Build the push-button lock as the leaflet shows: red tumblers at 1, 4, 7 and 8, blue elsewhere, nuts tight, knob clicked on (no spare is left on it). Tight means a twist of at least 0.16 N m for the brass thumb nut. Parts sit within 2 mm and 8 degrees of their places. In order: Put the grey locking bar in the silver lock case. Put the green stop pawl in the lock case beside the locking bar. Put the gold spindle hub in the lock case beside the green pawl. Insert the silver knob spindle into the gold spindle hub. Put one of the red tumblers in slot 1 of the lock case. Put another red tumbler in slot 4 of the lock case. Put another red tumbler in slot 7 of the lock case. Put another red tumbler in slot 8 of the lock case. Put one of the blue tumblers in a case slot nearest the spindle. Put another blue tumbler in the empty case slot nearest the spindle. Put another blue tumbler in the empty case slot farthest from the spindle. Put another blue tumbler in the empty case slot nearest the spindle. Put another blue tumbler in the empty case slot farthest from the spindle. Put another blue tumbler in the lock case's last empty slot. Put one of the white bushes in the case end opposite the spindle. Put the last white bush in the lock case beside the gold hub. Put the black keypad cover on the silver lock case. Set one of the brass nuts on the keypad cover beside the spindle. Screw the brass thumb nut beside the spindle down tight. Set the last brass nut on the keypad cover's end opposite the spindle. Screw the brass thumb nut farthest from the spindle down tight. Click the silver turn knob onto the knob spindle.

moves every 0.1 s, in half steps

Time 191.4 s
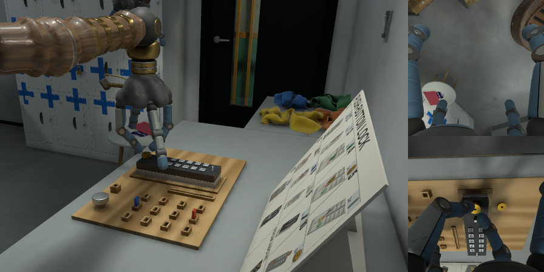C520 R467585450500600500588500548014t500483678i639500664m499516677r365500667e422518356 L435534584500600500494500400195t500610679i610500679m500390679r390500679e434474481

R498498498500412500500
R496498497500404500500t500503501m500498501e506478501
R498498500500402500500t500502499i501500499m500497498r497500498
R500496500500404500500t500502499i496500503m500496498r502500502e506480503
R496500499500404500500i500499500m500499500r500500501
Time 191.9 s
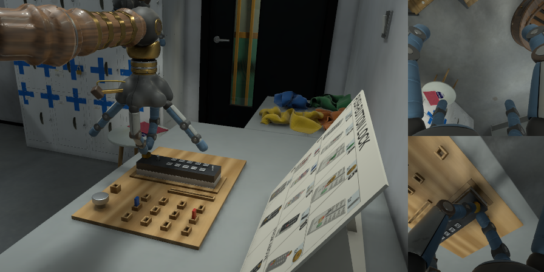C520 R467585450500600500518500598006t500487678i644500659m500513678r355500658e423513356 L435534584500600500494500400195t500610679i610500679m500390679r390500679e434474481

R498498500500404500500t500501500i498500502m500499500r503500503e504482501
R498498500500404500500i497500503r504500503
R498498500500404500500i495500504e502484498
R498498500502404500500i497500502
R498496498502404500500t500501500m500499500r503500502e504486503
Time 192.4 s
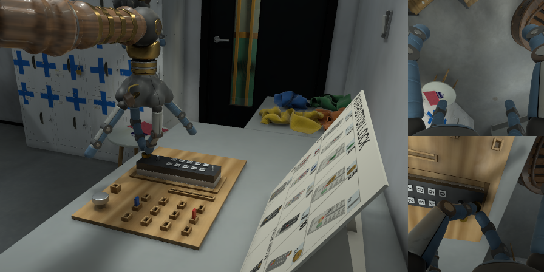C520 R468585450500600500432500573005t500488678i640500663m500512678r360500662e424508356 L435534584500600500494500400195t500610679i610500679m500390679r390500679e434474481

R496498497500406500500i497500502r503500502
R498498500500406498500e504484503
R498498500500408498500t500498501i507500495m500501501r492500494
R498498500500408500500r492500494
R498500500500408500500r494500495e503490505
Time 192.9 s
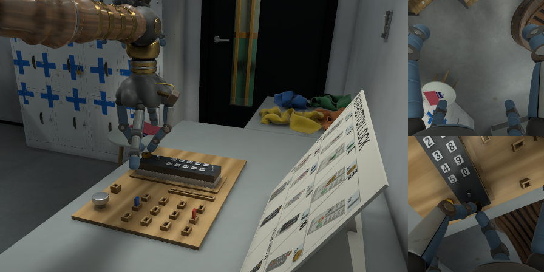C520 R467585450500600500400500492006t500488679i644500660m500513679r356500659e425504356 L435534584500600500494500400195t500610679i610500679m500390679r390500679e434474481

R498498500500410500500r498500498
R498496500500410500500
R498498500502418500500e502494502
R498500500502430500500
R498498498500456500500
